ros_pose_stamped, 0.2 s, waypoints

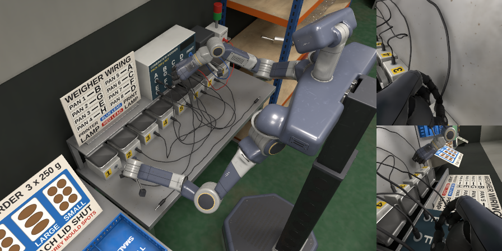R 618 51 293, 70 5 -71, -6 100 0, 3, tips 17 34 107, 19 58 108, 6 45 62, -10 43 56, -22 42 51. L 585 448 32, 68 28 -67, 4 91 42, 3, tips 18 -35 106, 19 -59 107, 7 -45 62, -10 -43 56, -22 -42 51. Base. Camera -145 917 1236, 42 -53 -74, -79 -62 -1
right_pose: {position: {x: 0.6178, y: 0.0506, z: 0.2933}, orientation: {x: -0.029, y: 0.924, z: 0.014, w: 0.382}}
right_gripper: {position: 0.0028}
right_thumb: {thumb_x: 0.0175, thumb_y: 0.0337, thumb_z: 0.1068}
right_index: {index_x: 0.0193, index_y: 0.0578, index_z: 0.1084}
right_middle: {middle_x: 0.0062, middle_y: 0.0451, middle_z: 0.0624}
right_ring: {ring_x: -0.0100, ring_y: 0.0430, ring_z: 0.0557}
right_little: {little_x: -0.0221, little_y: 0.0416, little_z: 0.0507}
left_pose: {position: {x: 0.5853, y: 0.4478, z: 0.0321}, orientation: {x: 0.096, y: 0.910, z: 0.192, w: 0.356}}
left_gripper: {position: 0.0025}
left_thumb: {thumb_x: 0.0177, thumb_y: -0.0346, thumb_z: 0.1062}
left_index: {index_x: 0.0189, index_y: -0.0594, index_z: 0.1071}
left_middle: {middle_x: 0.0066, middle_y: -0.0449, middle_z: 0.0624}
left_ring: {ring_x: -0.0102, ring_y: -0.0430, ring_z: 0.0560}
left_little: {little_x: -0.0218, little_y: -0.0419, little_z: 0.0512}
base: {forward: 0.0000, left: 0.0000, turn_left: 0.000}

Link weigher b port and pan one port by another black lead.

right_pose: {position: {x: 0.6214, y: 0.0514, z: 0.2929}, orientation: {x: -0.026, y: 0.935, z: 0.009, w: 0.354}}
right_gripper: {position: 0.0000}
right_thumb: {thumb_x: 0.0187, thumb_y: 0.0420, thumb_z: 0.1029}
right_index: {index_x: 0.0202, index_y: 0.0502, index_z: 0.1045}
right_middle: {middle_x: 0.0063, middle_y: 0.0452, middle_z: 0.0624}
right_ring: {ring_x: -0.0103, ring_y: 0.0424, ring_z: 0.0560}
right_little: {little_x: -0.0215, little_y: 0.0416, little_z: 0.0510}
left_pose: {position: {x: 0.5890, y: 0.4478, z: 0.0330}, orientation: {x: 0.092, y: 0.910, z: 0.193, w: 0.354}}
left_gripper: {position: 0.0000}
left_thumb: {thumb_x: 0.0183, thumb_y: -0.0408, thumb_z: 0.1036}
left_index: {index_x: 0.0195, index_y: -0.0537, index_z: 0.1044}
left_middle: {middle_x: 0.0066, middle_y: -0.0444, middle_z: 0.0627}
left_ring: {ring_x: -0.0105, ring_y: -0.0429, ring_z: 0.0557}
left_little: {little_x: -0.0210, little_y: -0.0411, little_z: 0.0510}
